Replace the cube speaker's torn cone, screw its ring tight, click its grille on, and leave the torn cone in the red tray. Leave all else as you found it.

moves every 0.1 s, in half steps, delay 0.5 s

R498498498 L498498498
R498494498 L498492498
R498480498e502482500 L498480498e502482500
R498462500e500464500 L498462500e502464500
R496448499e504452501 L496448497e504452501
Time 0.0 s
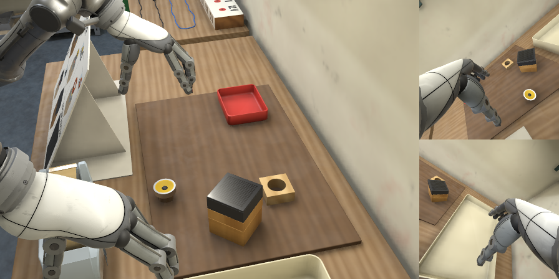C537 R468604330500600500600500506104t509490633i525612635m507613635r489613631e403618286 L470614440500600500400500494104t509510633i525388635m507387635r489387631e374612456

R496446497e502456511 L496444497e508454501
R496450497e500458510 L498448498e506456501
R498454498e499458508 L498452500e504456501
R498460498e502456490 L498460498e498456500
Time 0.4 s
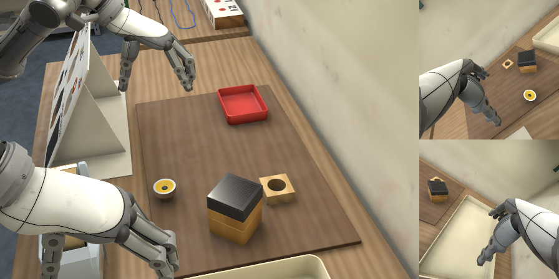C537 R468600330500600500600500506104t509490633i525612635m507613635r489613631e404614287 L470610440500600500400500494104t509510633i525388635m507387635r489387631e375608456

R498474498e497464483 L498474498e494466497
hold
hold
hold
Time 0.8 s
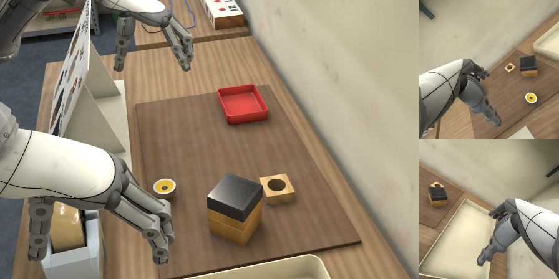C537 R468589330500600500600500506104t509490633i525612635m507613635r489613631e404605288 L470599440500600500400500494104t509510633i525388635m507387635r489387631e376599457

hold
hold
B502497503
B509489513
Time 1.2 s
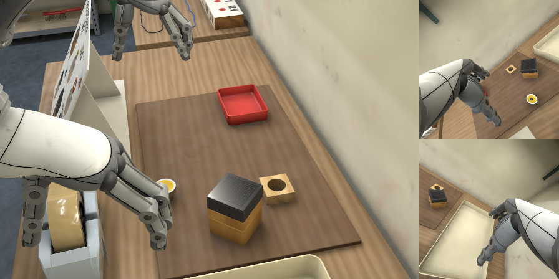C537 R468586330500600500600500506104t509490633i525612635m507613635r489613631e403600286 L470596440500600500400500494104t509510633i525388635m507387635r489387631e374594456

B519478527
B528467541
B534459550
R504502493 B539455556
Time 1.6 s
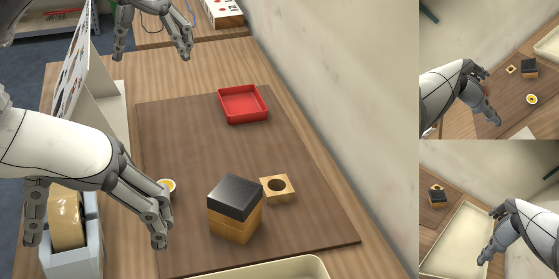C537 R468586330500600500600500506104t509490633i525612635m507613635r489613631e404600286 L470596441500600500400500494104t509510633i525388635m507387635r489387631e375594456

B540455556
B537457553
B531463545
B524472535
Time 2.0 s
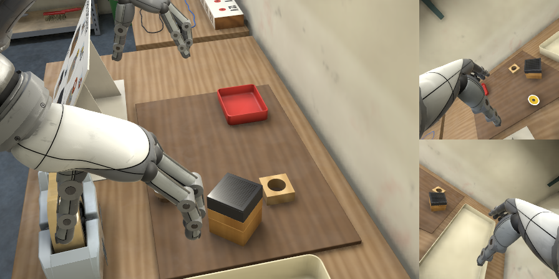C537 R481586331500600500599500517104t509490633i525612635m507613635r489613631e422600280 L471596441500600500401500483104t509510633i525388635m507387635r489387631e375594446

B514483521
hold
hold
hold
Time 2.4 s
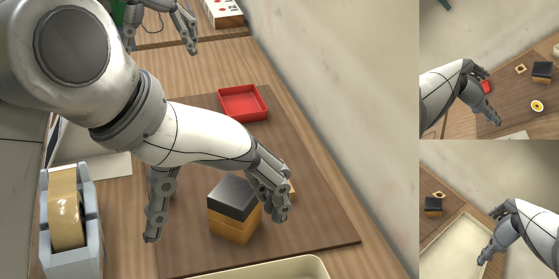C537 R500587335499600500595501531104t509490633i525612635m507613635r489613631e448600276 L474596442500600500405500469104t509510633i525388635m507387635r489387631e376594433

hold
hold
hold
hold
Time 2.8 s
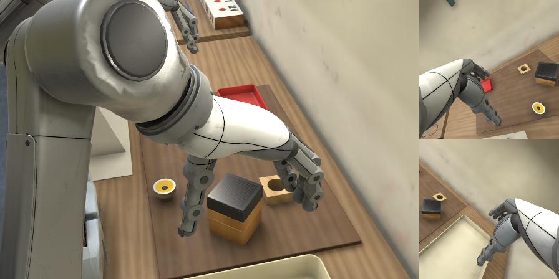C537 R504586336500600500594500535104t509490633i525612635m507613635r489613631e454600276 L473596443500600500406500465104t509510633i525388635m507387635r489387631e377594430

hold
hold
hold
hold
